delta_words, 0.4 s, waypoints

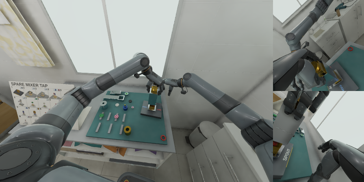R 213 485 542, -26 94 21, -73 -33 59, 96, tips 17 -13 122, 29 106 123, 6 107 125, -18 107 121. L 113 400 429, -1 100 1, -97 -1 23, 46, tips 16 -15 124, 26 -78 125, 6 -78 125, -13 -42 57. Base. Head 15 43. Camera 598, 0 68 74, 100 0 0

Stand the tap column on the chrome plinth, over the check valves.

R left 1 near 1 cw 1t500500500i500500500m500500500r500500500 L right 5 down 5 near 6 tipaway 0 close 15t503470493i499516497m500516495r500500500
